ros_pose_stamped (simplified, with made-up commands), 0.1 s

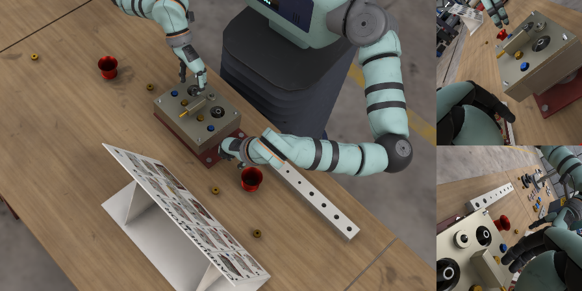R 401 -47 972, 24 1 -97, 8 100 3, 35, tips 13 15 104, 18 63 106, 3 63 105. L 480 161 933, -1 0 -100, -13 99 0, 20, tips 13 -16 104, 13 -62 106, 5 -37 62. Base. Camera 1057 512 2143, -42 -29 -86, -65 76 6
right_pose: {position: {x: 0.4013, y: -0.0471, z: 0.9719}, orientation: {x: 0.043, y: 0.992, z: 0.011, w: 0.120}}
right_gripper: {position: 0.0354}
right_thumb: {thumb_x: 0.0129, thumb_y: 0.0154, thumb_z: 0.1041}
right_index: {index_x: 0.0179, index_y: 0.0634, index_z: 0.1056}
right_middle: {middle_x: 0.0034, middle_y: 0.0633, middle_z: 0.1050}
left_pose: {position: {x: 0.4797, y: 0.1606, z: 0.9335}, orientation: {x: 0.063, y: -0.998, z: -0.001, w: 0.004}}
left_gripper: {position: 0.0203}
left_thumb: {thumb_x: 0.0128, thumb_y: -0.0165, thumb_z: 0.1044}
left_index: {index_x: 0.0133, index_y: -0.0621, index_z: 0.1057}
left_middle: {middle_x: 0.0051, middle_y: -0.0366, middle_z: 0.0619}
base: {forward: 0.0000, left: 0.0000, turn_left: 0.000}

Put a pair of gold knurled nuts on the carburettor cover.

right_pose: {position: {x: 0.3976, y: -0.0912, z: 0.9708}, orientation: {x: 0.043, y: 0.996, z: 0.006, w: 0.077}}
right_gripper: {position: 0.0353}
right_thumb: {thumb_x: 0.0131, thumb_y: 0.0153, thumb_z: 0.1041}
right_index: {index_x: 0.0180, index_y: 0.0635, index_z: 0.1056}
right_middle: {middle_x: 0.0034, middle_y: 0.0627, middle_z: 0.1049}
left_pose: {position: {x: 0.4933, y: 0.1551, z: 0.9200}, orientation: {x: 0.050, y: -0.999, z: -0.002, w: 0.002}}
left_gripper: {position: 0.0206}
left_thumb: {thumb_x: 0.0129, thumb_y: -0.0164, thumb_z: 0.1045}
left_index: {index_x: 0.0123, index_y: -0.0621, index_z: 0.1057}
left_middle: {middle_x: 0.0048, middle_y: -0.0369, middle_z: 0.0613}
base: {forward: 0.0001, left: 0.0000, turn_left: 0.000}
